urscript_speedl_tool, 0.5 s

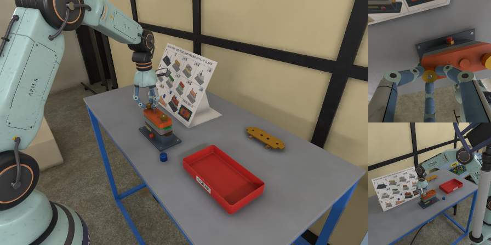R -160 440 848, 0 100 0, -17 0 -99, 25, tips 0 -20 146, 18 10 146, -18 11 146. Base. Camera 568, -2 53 85, 100 4 0

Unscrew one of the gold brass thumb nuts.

speedl(in_tool([0.000, 0.000, 0.000, 0.00, 0.00, -1.32]), a=5)
rq_move(240)
set_thumb([0.000, 0.008, -0.004])
set_index([-0.009, -0.007, -0.006])
set_middle([0.009, -0.005, -0.006])
set_base([0.000, 0.000, 0.000])
